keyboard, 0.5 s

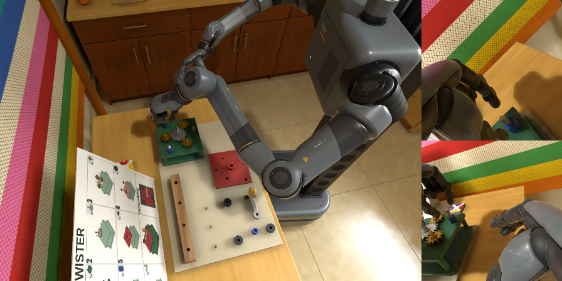R -50 712 728, 13 60 -79, -99 3 -14, 96, tips 17 -13 122, 29 106 123, 6 107 125, -18 107 121. L -145 698 549, -9 100 -1, 100 9 4, 16, tips 17 -23 124, 25 -68 125, 6 -43 74, -13 -40 67. Base. Camera 827, 2 84 55, 100 -2 0

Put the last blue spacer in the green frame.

L> d44 r39 s52 e6 l1 z2 thumb 0 1 0 index 1 -3 0
